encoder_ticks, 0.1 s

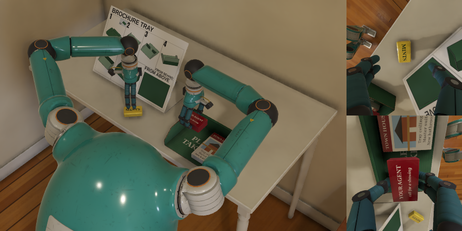R joints 117 37 -78 88 94 -88 -93, 506 14 102, 0 0 -100, -98 17 0, 48, tips 0 -33 145, 12 32 146, -12 32 147. L joints 108 82 -80 106 98 -82 -103, 507 284 101, 0 0 -100, 88 48 0, 105, tips 0 62 146, 12 -60 147, -12 -61 147. Torso joints 380. Base. Camera -613 -559 1369, 61 36 -70, 50 -86 0
3381,2469,1161,3054,3123,1052,988,48,0,-33,145,12,32,146,-12,32,147,3280,2977,1135,3251,3161,1113,873,105,0,62,146,12,-60,147,-12,-61,147,380,0,0,2048

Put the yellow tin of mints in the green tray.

3378,2468,1160,3055,3120,1054,988,33,0,-4,135,12,9,140,-12,8,140,3275,2976,1133,3251,3157,1118,881,102,0,58,146,12,-57,147,-12,-57,147,380,0,0,2048
